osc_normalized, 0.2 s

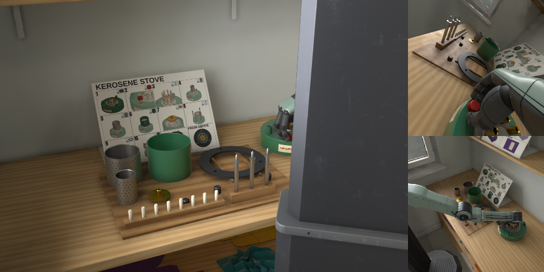R 685 144 80, 0 0 -100, -45 89 0, 34, tips 19 29 149, 31 82 150, 8 83 150, -13 49 79. Base. Camera -787 89 721, 88 23 -41, 24 -97 -2

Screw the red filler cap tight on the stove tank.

[0.000, 0.000, 0.000, 0.000, 0.000, 0.000, 0.43, 0.000, 0.009, 0.000, 0.001, -0.010, 0.001, 0.000, -0.013, -0.002, 0.000, 0.000, 0.000, 0.000, 0.000, 0.000]
